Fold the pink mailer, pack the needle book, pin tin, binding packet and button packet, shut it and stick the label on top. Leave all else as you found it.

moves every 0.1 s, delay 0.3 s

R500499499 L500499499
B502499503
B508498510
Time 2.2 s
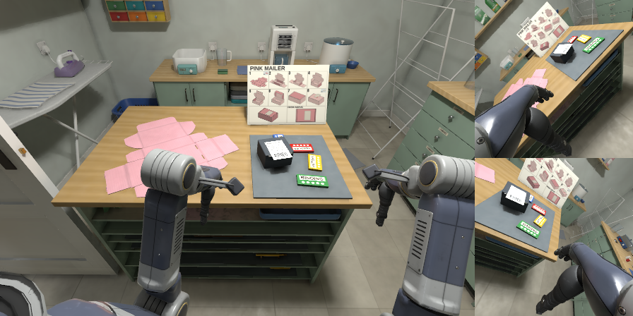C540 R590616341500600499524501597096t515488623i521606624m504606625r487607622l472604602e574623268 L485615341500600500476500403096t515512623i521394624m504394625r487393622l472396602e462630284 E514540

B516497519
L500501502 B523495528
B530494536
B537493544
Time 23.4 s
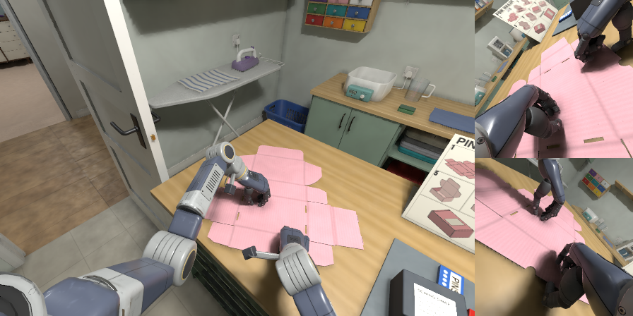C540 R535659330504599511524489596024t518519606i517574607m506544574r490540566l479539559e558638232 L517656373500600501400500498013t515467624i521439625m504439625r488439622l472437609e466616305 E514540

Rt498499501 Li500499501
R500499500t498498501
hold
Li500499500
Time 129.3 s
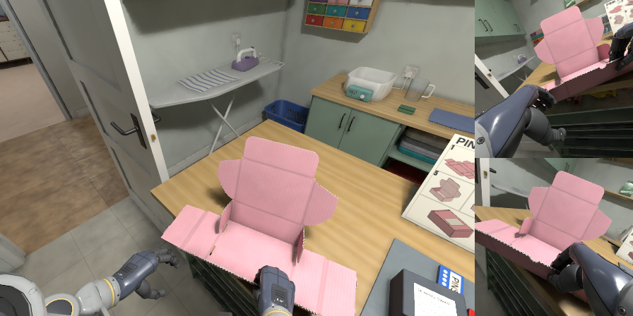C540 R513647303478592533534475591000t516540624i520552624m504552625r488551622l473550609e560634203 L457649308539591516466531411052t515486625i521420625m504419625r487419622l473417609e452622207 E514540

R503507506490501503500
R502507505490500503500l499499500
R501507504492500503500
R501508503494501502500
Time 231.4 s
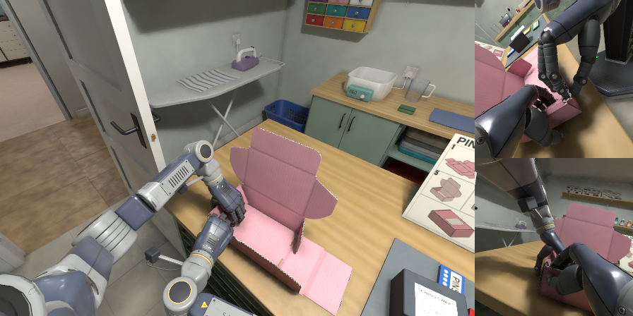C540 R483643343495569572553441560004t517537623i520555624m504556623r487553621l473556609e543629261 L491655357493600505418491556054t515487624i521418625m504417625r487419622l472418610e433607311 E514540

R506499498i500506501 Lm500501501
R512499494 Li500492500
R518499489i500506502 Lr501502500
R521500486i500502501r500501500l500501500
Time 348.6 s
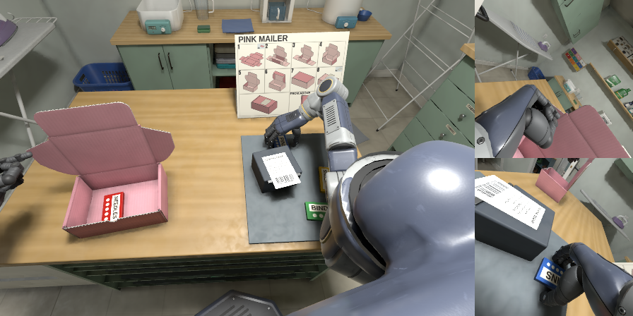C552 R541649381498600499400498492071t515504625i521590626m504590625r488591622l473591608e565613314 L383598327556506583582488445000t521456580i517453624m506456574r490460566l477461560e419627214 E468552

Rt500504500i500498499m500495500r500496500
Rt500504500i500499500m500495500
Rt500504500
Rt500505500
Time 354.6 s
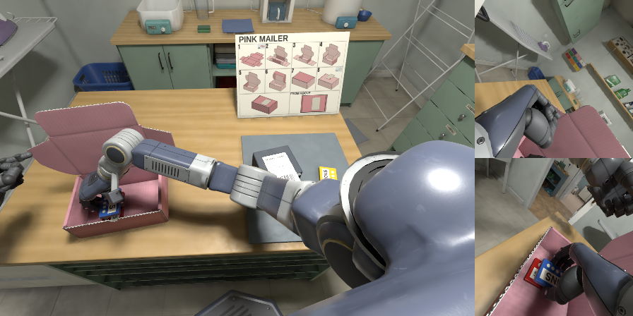C552 R411644320497600500403497477047t514515624i521576625m504577625r488578622l473573609e511611315 L383598327556506583582488445000t521456580i517453624m506456574r490460566l477461560e420627214 E468552

Rt501517497
hold
hold
hold
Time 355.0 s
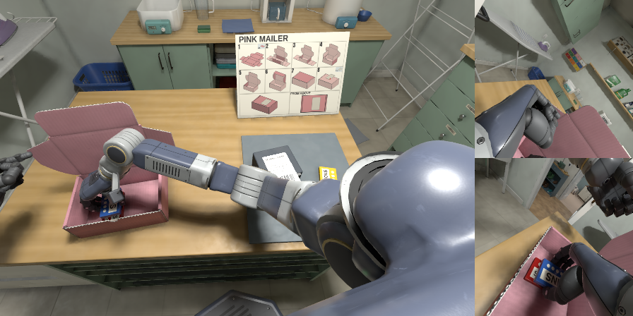C552 R411644320497600500403497477047t514515624i521576625m504577625r488578622l473573609e511611315 L383598327556506583582488445000t521456580i517453624m506456574r490460566l477461560e420627214 E468552

R500501498
R499503497
R499504497
R500504498
R501504499
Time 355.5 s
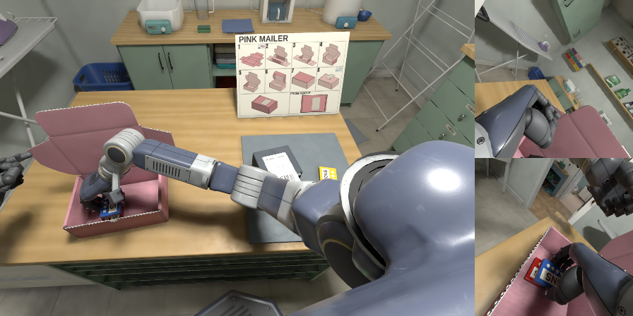C552 R411645320497600500403497477047t515514624i521576625m504577625r488578622l473573609e511611314 L383598327556506583582488445000t521456580i517453624m506456574r490460566l477461560e420627214 E468552

R501504500
R501504500
R502505500
R502499500t502518498m500494499r501497499
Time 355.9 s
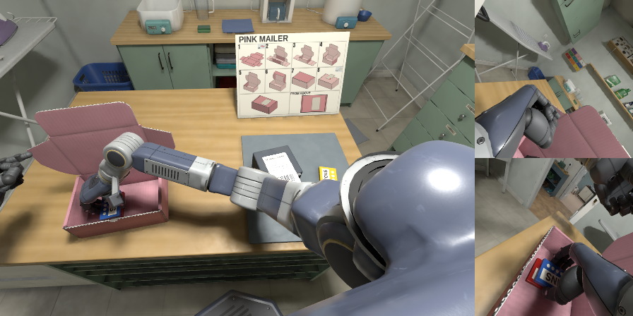C552 R410647319497600500403497477047t515514624i521576625m504577625r488578622l473573609e511612314 L383598327556506583582488445000t521456580i517453624m506456574r490460566l477461560e420627214 E468552

hold
hold
hold
R501499499
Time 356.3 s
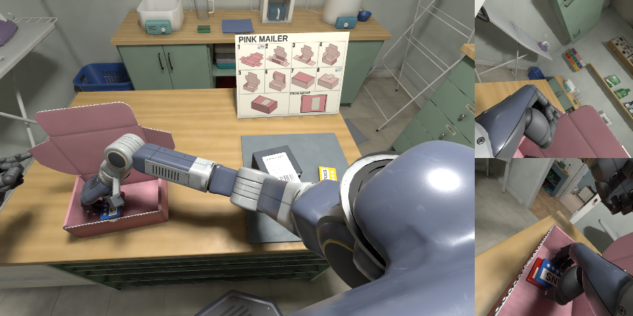C552 R410647320497600500403497477047t515514624i521576625m504577625r488578622l473573609e511612314 L383598327556506583582488445000t521456580i517453624m506456574r490460566l477461560e420627214 E468552

hold
Rt500510499i499495499m500497499r500499500
Rt500501500i500499500m500499500r500499500
Rt500499500i500501500m500501500r500502500l500502500
Rt500498500i500503500m500503500r500503500l500503500
Rt500497500i500504500m500504500r500505500l500505500
Rt500494500i500508500m500507500r500507500l500510500
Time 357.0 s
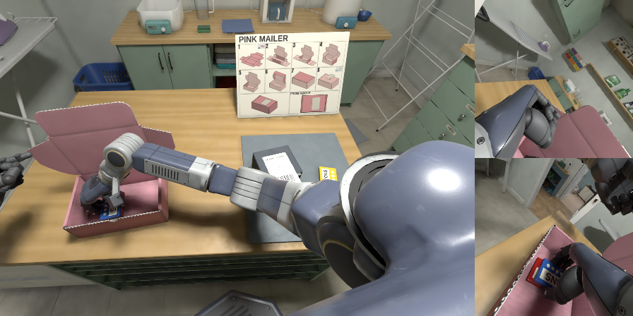C552 R410647320497600500403497477050t516512624i521577625m504577625r488578622l473573609e511612314 L383598327556506583582488445000t521456580i517453624m506456574r490460566l477461560e420627214 E468552

Rt500495500m500506500l500512500
Rt500498500r499504500
hold
hold
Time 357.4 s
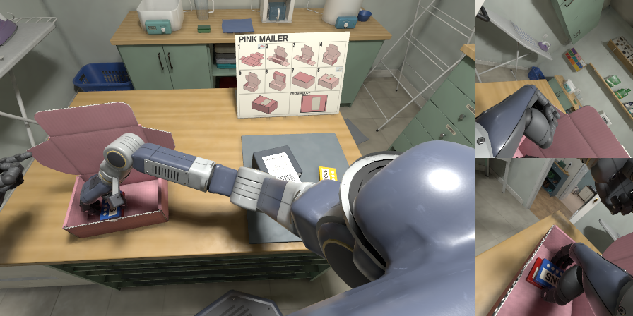C552 R410647320497600500403497477063t516507625i521585626m504585625r488585622l473586609e511612314 L383598327556506583582488445000t521456580i517453624m506456574r490460566l477461560e420627214 E468552

Rt499506500i500493500m500495500r500495500l499494500
R502498500i500490500
R502494500t499500500i500501500m500501500r500499500l500501500
R501488500t500497500i500505500m500503500r500503500l500505500
R503479500i500507500m500504500r500504500l500505500
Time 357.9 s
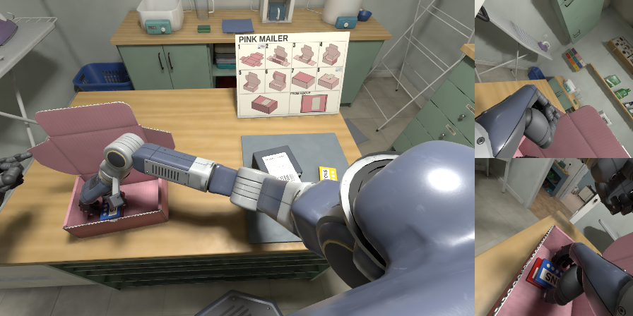C552 R410647320497600500403497477055t515511625i521580626m504582625r488583622l472583609e511612314 L383598327556506583582488445000t521456580i517453624m506456574r490460566l477461560e420627214 E468552

R508466500
R517461501t500498500i500502500m500502500r500502500l500501500
R527465501499502501500m500501500
R537475501499505502500t500498500i500502500m500502500r500502500l500502500
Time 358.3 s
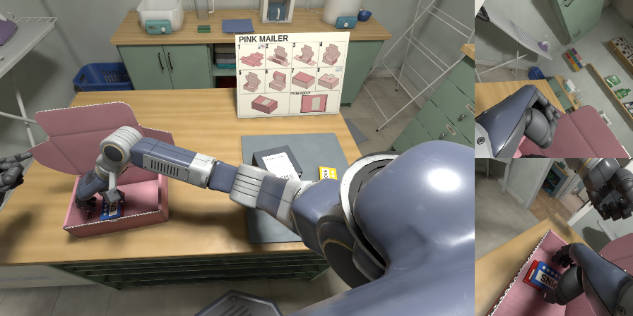C552 R412638320497600500403497477062t515509625i521585626m504585625r488586622l472588609e511610316 L383598327556506583582488445000t521456580i517453624m506456574r490460566l477461560e420627214 E468552

R545484501499506503500l500501500
R549490500498507503500t500498500i500502500m500502500r500502500l500502500
R550492499497509503500m500502500
R550495498497510503500t500498500i500502500r500502500e535521478
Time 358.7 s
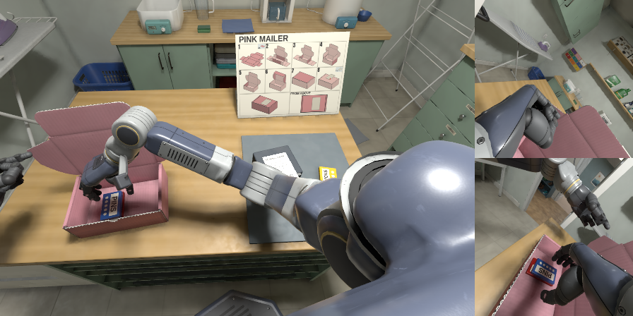C552 R426626320493600500402493483065t515507625i521587626m504587625r488588622l472590609e521615315 L383598327556506582582488445000t521456580i517453624m506456574r490460566l477461560e420627214 E468552

R550498496496510502500
R550500496496511501500t500498500m500501500l500503499
R551501496495512502500
R551501496495511502500i500501500m500501500r500501500
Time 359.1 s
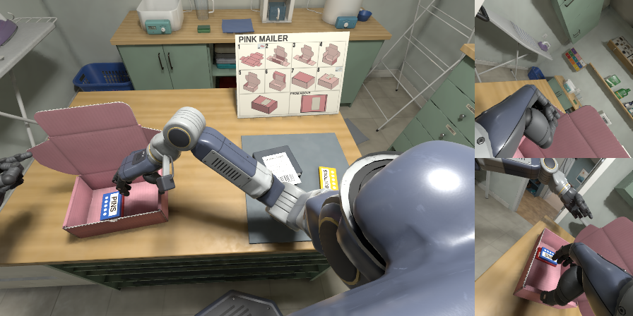C552 R448623320488599497401488498069t515505625i521589626m504589625r488590622l473589609e536625305 L383598327556506582582488445000t521456580i517453624m506456574r490460566l477461560e420627214 E468552

R551501496495511501500
R551501497495511501500m500501500r500501500
R550501496495511502500
R549501495495512502500t500499500i500501500m500501500r500501500l500501500
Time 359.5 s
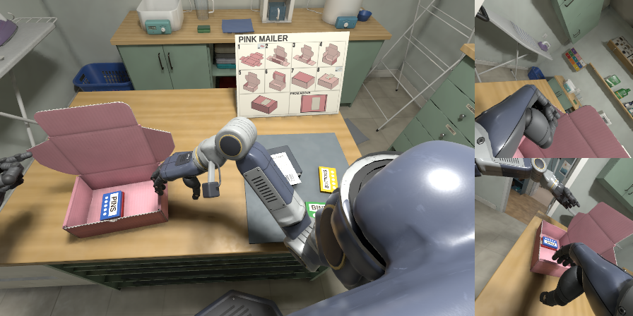C552 R470624318483598492403484517071t515504625i521590626m504590625r488590622l473592608e544632284 L383598327556506582582488445000t521456580i517453624m506456574r490460566l477461560e419627214 E468552

R547502493495513501500
R545503492495514502500
R543504490495516502500
R541505489495517502500m500501500
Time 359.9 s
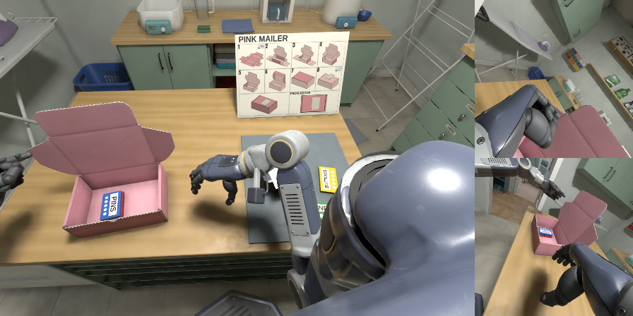C552 R491624316477597489408483536072t515503625i521591626m504591625r487591622l473592608e540634263 L383598328556506582582488445000t521456580i517453624m506456574r490460566l477461560e419627214 E468552

R541505489495517503500
R540505489496516503500
R537504489496515502500
R535504489496514502500t500499500i500501500r500501500e494496492
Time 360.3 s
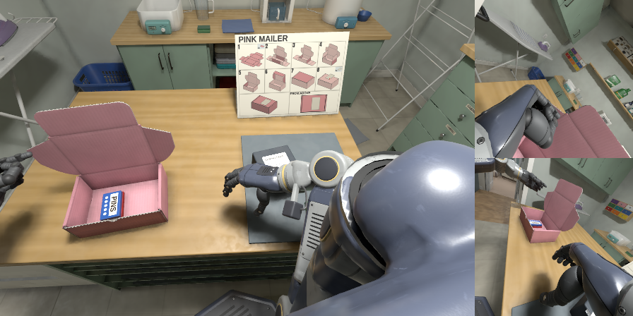C552 R509625312470595489422482559073t515503625i521591626m504591625r487591622l473592608e528630249 L383598328556506583582488445000t521456580i517453624m506456574r490460566l477461560e419627214 E468552

R536504489496515502500e506497488
R538504489496515502500e509498488
R538505492496516502500e506499494
R537507495496517501500e504500499
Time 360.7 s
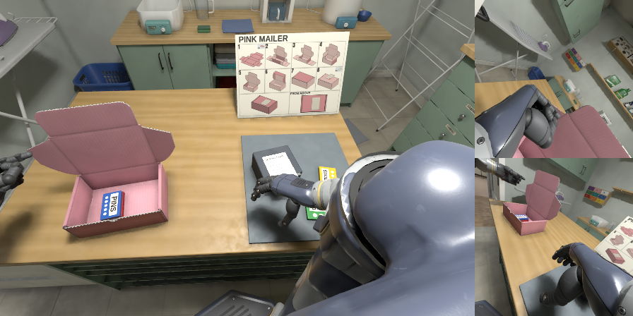C552 R525627307464593492438483577074t515502625i521592626m504591625r487592622l473592608e524628244 L383598328556506582582488445000t521456580i517453624m506456574r490460566l477461560e419627214 E468552

R535508502497517498500e504501501
R532509509498517496500e503501503
R531510512498517495500
R531510512499517494500
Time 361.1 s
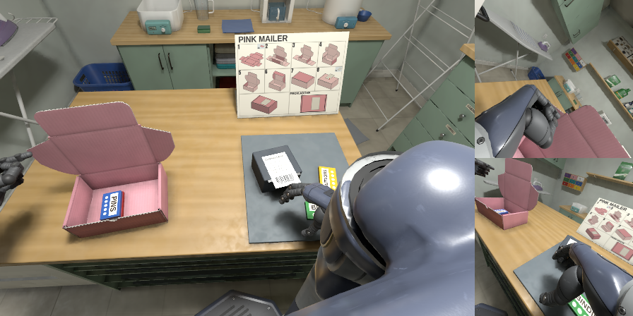C552 R542630307463593498463487592074t515502625i521592626m504591625r487592622l473592608e526628243 L383598328556506583582488445000t521456580i517453624m506456574r490460566l477461560e419627214 E468552

R530509512499517493500
R529509511499516493500
R524510511498514492500
R518511510497512490500
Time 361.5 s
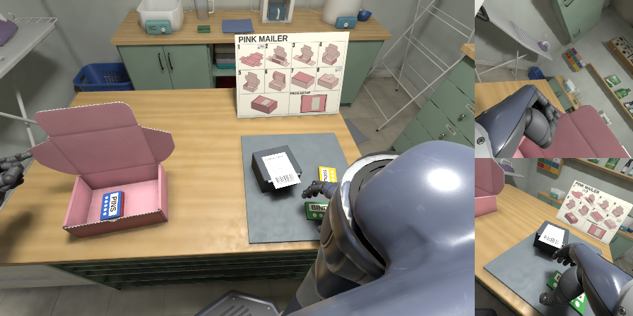C552 R555634313471596505487491599074t515502625i521592626m504591625r487592622l473592608e526629245 L383598328556506583582488445000t521456580i517453624m506456574r490460566l477461560e419627214 E468552

R511510507496509487500
R505509506495506486500
R502507504496504488500
R502505503497503490500
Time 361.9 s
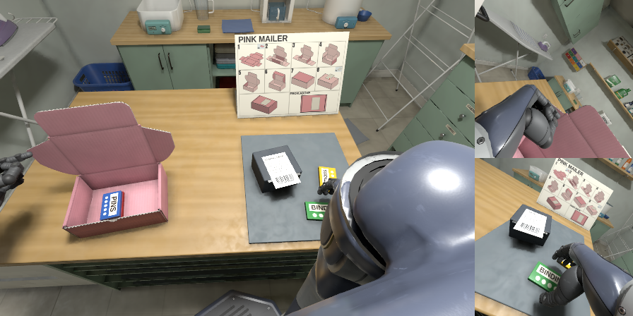C552 R563639317488599503503498600074t515502625i521592626m504591625r487592622l473592608e526628242 L383598328556506583582488445000t521456580i517453624m506456574r490460566l477461560e419627214 E468552

R501503502
R501501500500500498500
hold
hold
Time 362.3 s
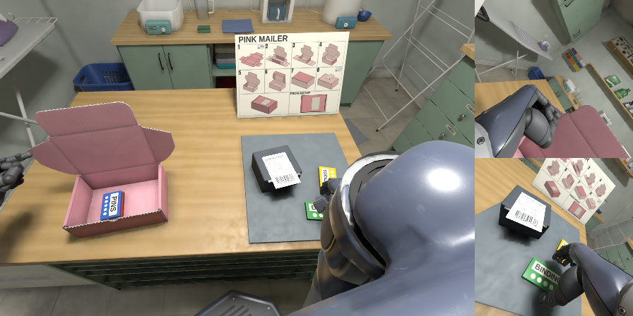C552 R564641318500600499506501600074t515502625i521592626m504591625r487592622l473592608e527626237 L383598328556506583582488445000t521456580i517453624m506456574r490460566l477461560e419627214 E468552

hold
hold
hold
R500501499
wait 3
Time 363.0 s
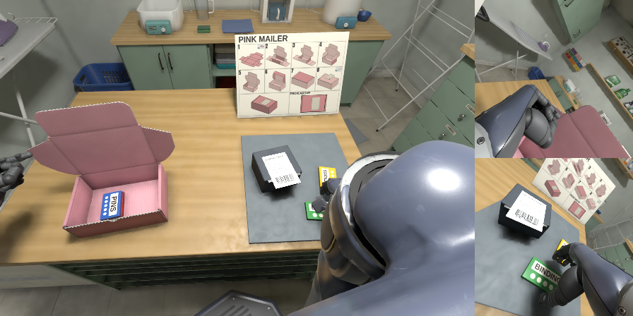C552 R564641318500600499506501600074t515502625i521592626m504591625r487592622l473592608e527625236 L383598328556506583582488445000t521456580i517453624m506456574r490460566l477461560e419627214 E468552

Re497501504
Re493502507
Re492502508
R500500500i500501500r500499500
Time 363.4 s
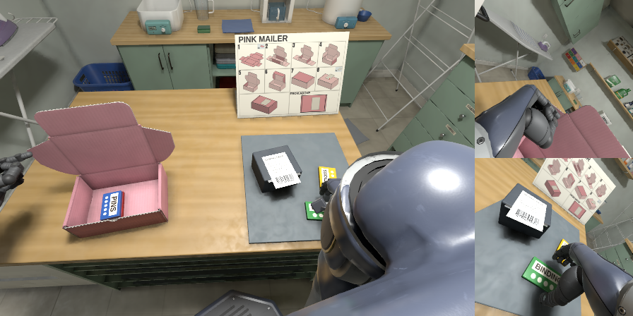C552 R563642318500600499506501600074t515502625i521592626m504591625r487592622l473592608e526625236 L383598328556506583582488445000t521456580i517453624m506456574r490460566l477461560e419627214 E468552

R500505500501500500500t501504500i500499500m500499500e493498498
R500511499t500501500i500498500l499501500
R500513499502500500500t501505500m500498500r500499500
R500512498t500499500m500499500
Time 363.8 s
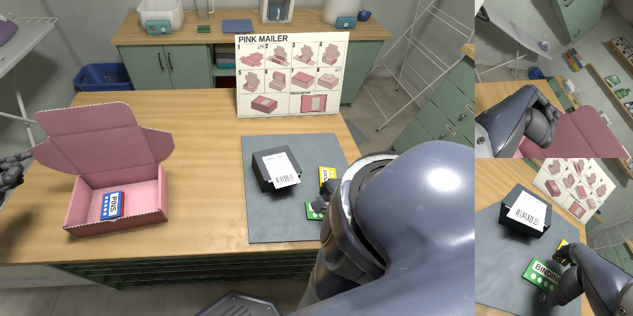C552 R563643318501600500506500600073t515504625i521592626m504591625r487591622l473592608e523625238 L383598328556506583582488445000t521456580i517453624m506456574r490460566l477461560e419627214 E468552

hold
R501502499
hold
hold
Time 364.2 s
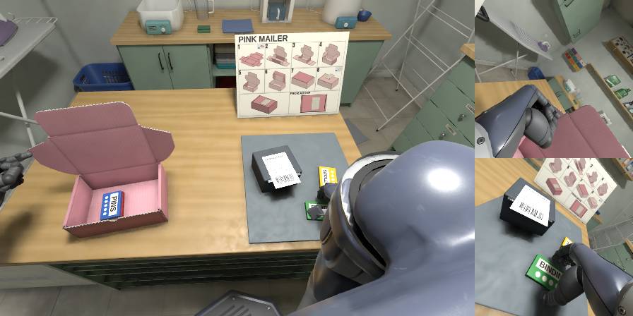C552 R563647318501600501506499600071t515504625i521590626m504590625r487591622l472593608e520623234 L383598328556506583582488445000t521456580i517453624m506456574r490460566l477461560e419627214 E468552

hold
R501501500
R501503500
R501504499
R501504499
R501504499
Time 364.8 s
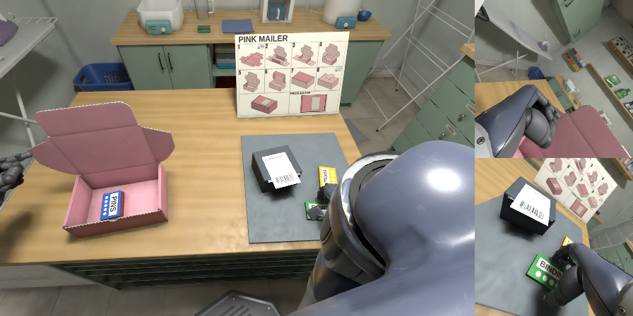C552 R563648318501600501506499600072t515504625i521590626m504590625r487591622l472593608e520623234 L383598328556506583582488445000t521456580i517453624m506456574r490460566l477461560e419627214 E468552

R500503499
R501500499
hold
hold
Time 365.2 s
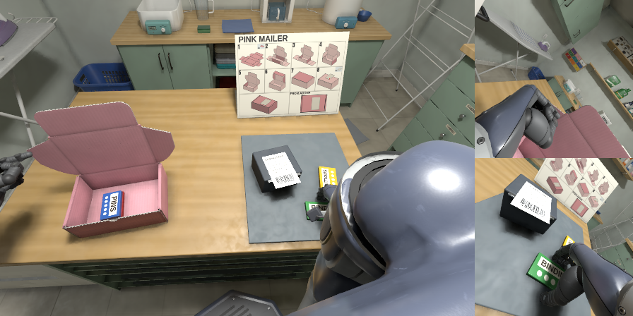C552 R563649318501600501506499600072t515503625i521590626m504590625r488591622l472593608e520622233 L383598328556506583582488445000t521456580i517453624m506456574r490460566l477461560e419627214 E468552

hold
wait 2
Rt500504500i500496500m500495500r500495500l500496501
Rt500509500i500491500l500491501
Rt500504500i500497500m500495500r500495500l500493501
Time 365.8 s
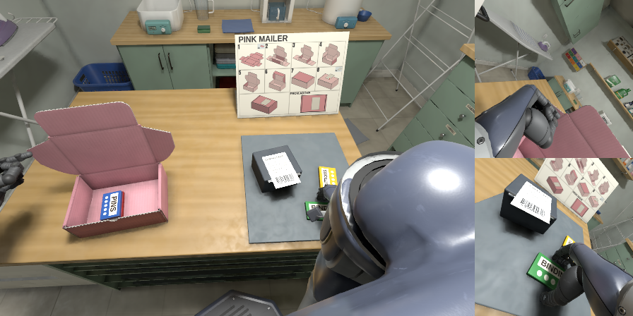C552 R563649318501600501506499600072t515503625i521590626m504590625r487591622l472593608e520622233 L383598328556506583582488445000t521456580i517453624m506456574r490460566l477461560e419627214 E468552

Rt500504500i500496500m500495500r500495500l500496500
Rt500503500i500498500
hold
Rt500499500i500500499
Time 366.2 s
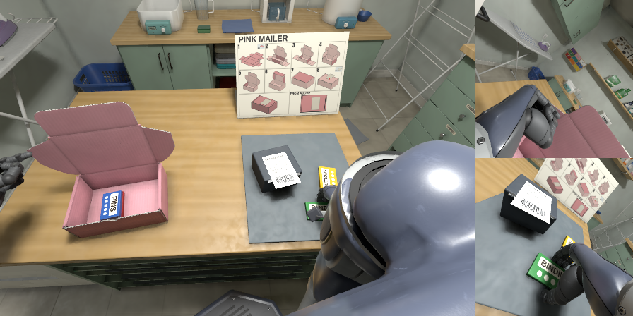C552 R563649318501600501506499600061t515508625i521584626m504584625r488585622l472584609e520622234 L383598328556506583582488445000t521456580i517453624m506456574r490460566l477461560e419627214 E468552

Rt501505500i500498500m500498500
Rt501511499i500494499m500497499
Rt501518498i500491499m500495499
Rt501512499i500493499m500495499r500492500l500493500
Rt501515498i500491499m500494499
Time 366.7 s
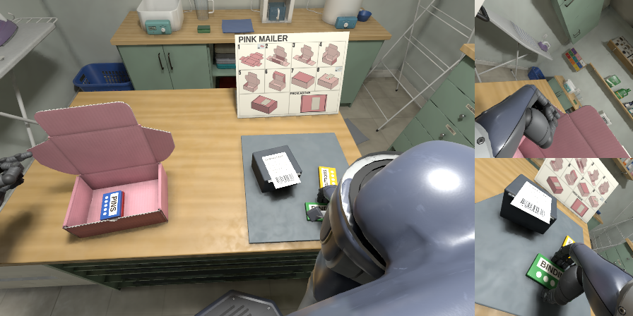C552 R563649318501600501506499600054t515512624i521580625m504580625r488582622l472584609e520622234 L383598328556506583582488445000t521456580i517453624m506456574r490460566l477461560e419627214 E468552

Rl500494500
Rt500517498i500490499m500493499r500498499l500496500
hold
hold
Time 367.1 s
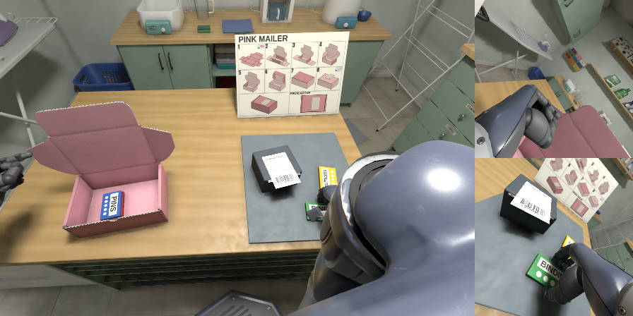C552 R563649318501600501506499600050t516514624i521579625m504579625r487578622l472577609e520622233 L383598328556506583582488445000t521456580i517453624m506456574r490460566l477461560e419627214 E468552

hold
R500492499501500501500
R500483498501499502500
R499480494501497505500
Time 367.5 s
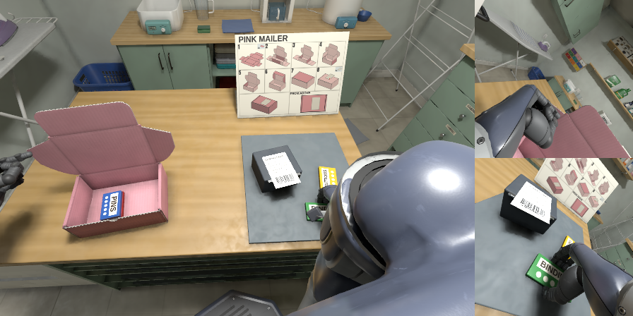C552 R563649318501600501506499600050t516514624i521578625m504578625r487578621l473575609e520622233 L383598328556506583582488445000t521456580i517453624m506456574r490460566l477461560e419627214 E468552

R497482491502494509500
R495484488503492512500
R494486486503490514500
R489486486503488513500
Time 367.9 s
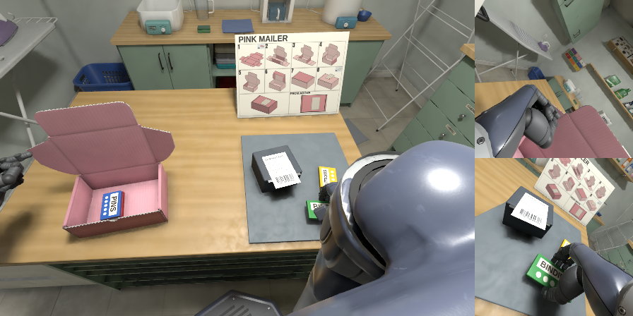C552 R562640315490599504500496600050t515514624i521578625m504578625r487578621l473575609e521625238 L383598328556506583582488445000t521456580i517453624m506456574r490460566l477461560e419627214 E468552

R482487485502487511500
R475488484502485508500e502499495
R469488485502484506500e503494482
R467488484501483505500e505491475
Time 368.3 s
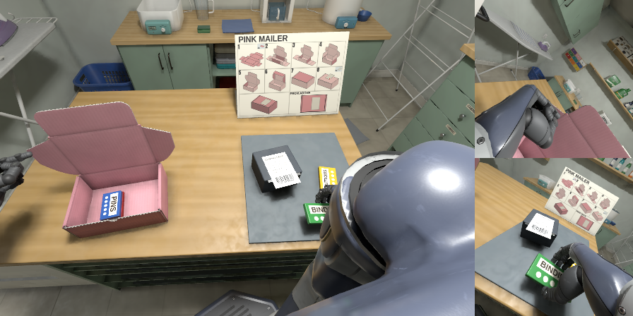C552 R554634309472596504483491598050t515514624i521578625m504578625r487578621l473575609e523628246 L383598328556506583582488445000t521456580i517453624m506456574r490460566l477461560e419627214 E468552

R468489484501483505500e505490477
R468490487501483505500e501493486
R467490491502483504500e499496493
R465492499503483502500e500499498
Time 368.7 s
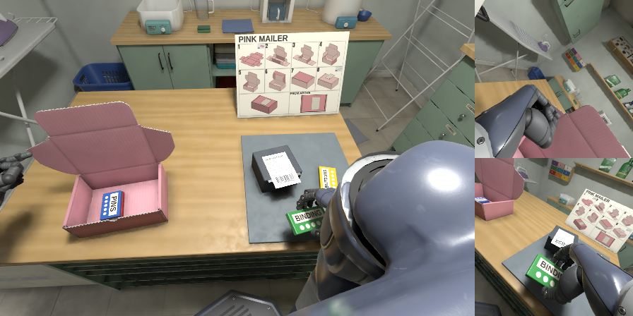C552 R539629302465594498459486590050t515514624i521578625m504578625r487578621l473575609e524625236 L383598328556506583582488445000t521456580i517453624m506456574r490460566l477461560e419627214 E468552

R464494507503483500500t499518497r501499500e504503504
R464495511503483498500e508506509
R463495512504484497500e514508510
R463495512504484497500
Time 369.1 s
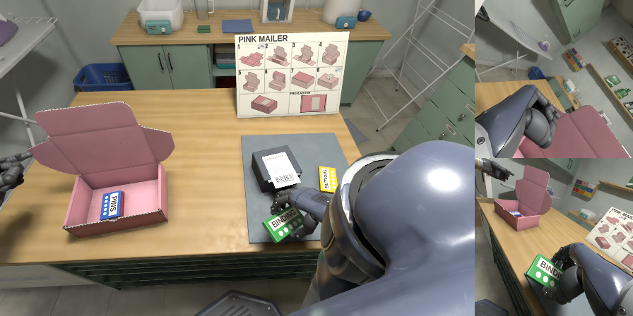C552 R525626302465593493439483577049t515514624i521578625m504578625r487578621l473575609e525624235 L383598328556506583582488445000t521456580i517453624m506456574r490460566l477461560e419627214 E468552

R463495512504483498500
R463495512505483498500
R462495513505484498500
R461495513504484498500
